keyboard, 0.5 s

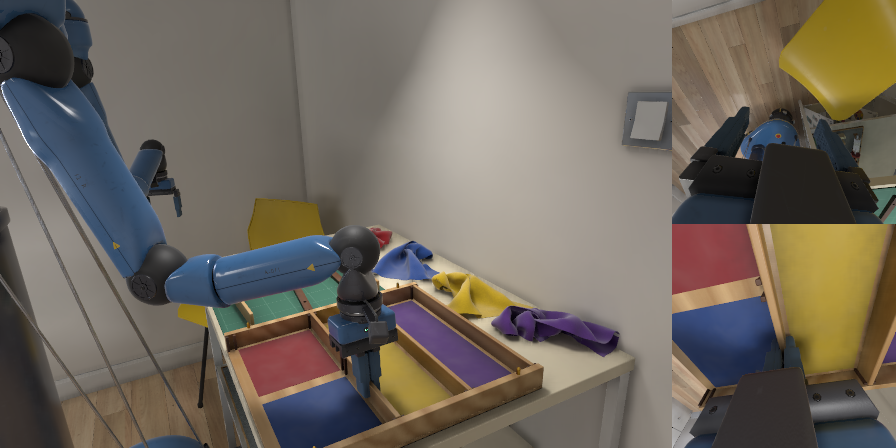R 21 466 607, 4 100 -8, 91 0 41, 7. L -632 416 1535, -1 100 1, 100 1 2, 94. Base. Camera 1286, -2 31 95, 100 7 0

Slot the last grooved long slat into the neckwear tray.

R> a1 s1 z17
